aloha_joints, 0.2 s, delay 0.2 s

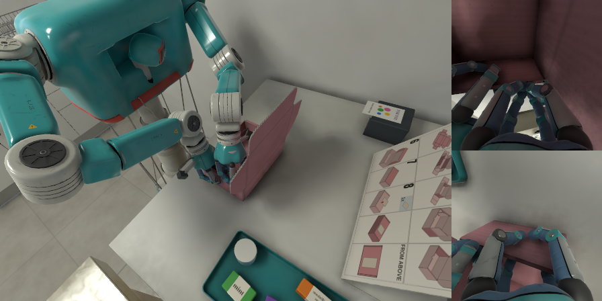R joints 72 36 -91 108 49 -73 -38, 434 -106 40, 36 0 -93, -64 72 -25, 11, tips 0 -11 121, 12 0 120, 0 13 120, -12 0 120. L joints 58 -6 -39 62 36 -83 -80, 496 -110 88, 19 -30 -94, 74 67 -7, 0, tips 0 4 123, 5 0 123, 0 -5 123, -6 0 124. Torso joints 500. Base. Camera 720 -349 605, -45 47 -76, 80 59 -11
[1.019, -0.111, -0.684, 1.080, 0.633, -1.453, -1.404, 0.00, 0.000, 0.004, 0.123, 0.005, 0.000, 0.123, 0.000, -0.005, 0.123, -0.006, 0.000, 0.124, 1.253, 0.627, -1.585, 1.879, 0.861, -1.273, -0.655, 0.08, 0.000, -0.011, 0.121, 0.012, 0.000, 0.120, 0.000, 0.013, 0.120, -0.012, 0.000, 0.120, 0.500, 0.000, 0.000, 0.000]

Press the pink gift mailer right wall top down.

[0.997, -0.106, -0.693, 1.050, 0.632, -1.425, -1.424, 0.00, 0.000, -0.022, 0.101, -0.030, 0.000, 0.090, 0.000, 0.032, 0.088, 0.032, 0.000, 0.087, 1.234, 0.609, -1.599, 1.843, 0.856, -1.251, -0.665, 0.00, 0.000, 0.010, 0.105, -0.018, 0.000, 0.096, 0.000, -0.017, 0.096, 0.018, 0.000, 0.097, 0.499, 0.000, 0.000, 0.000]
